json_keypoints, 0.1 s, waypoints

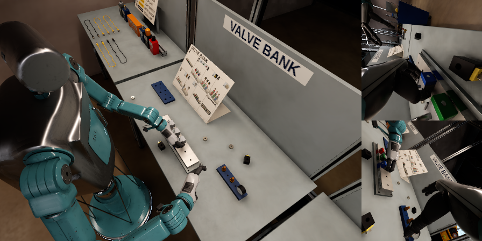R 478 -260 173, 50 18 -84, 45 78 44, 96, tips 15 -12 123, 21 106 124, 4 106 125. L 471 26 52, 57 14 -81, -25 97 -1, 27, tips 14 -25 124, 22 -67 125, 6 -67 125. Base. Camera 328 -525 977, 16 59 -79, 97 -26 0
{"right": {"points": [417.4, -282.0, 274.6, 451.9, -305.1, 148.0, 504.0, -214.8, 198.9], "thumb": [15.1, -12.0, 123.1], "index": [21.2, 105.7, 124.2], "middle": [4.1, 106.3, 125.3]}, "left": {"points": [402.6, 9.2, 149.9, 464.6, 48.9, 52.3, 476.4, 3.1, 52.6], "thumb": [13.7, -24.9, 123.9], "index": [22.2, -67.2, 124.7], "middle": [5.5, -67.3, 124.8]}, "base": [0.0, 0.0, 0.000]}

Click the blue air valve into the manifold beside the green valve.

{"right": {"points": [419.9, -282.3, 274.2, 453.5, -305.5, 147.4, 505.8, -215.0, 197.7], "thumb": [15.0, -12.0, 123.1], "index": [21.2, 105.6, 124.3]}, "left": {"points": [404.2, 10.5, 150.5, 466.5, 44.3, 52.2, 474.9, 10.9, 52.0], "thumb": [13.8, -26.4, 123.4], "index": [22.3, -66.9, 124.3], "middle": [5.5, -66.9, 124.3]}, "base": [0.2, 0.3, 0.000]}
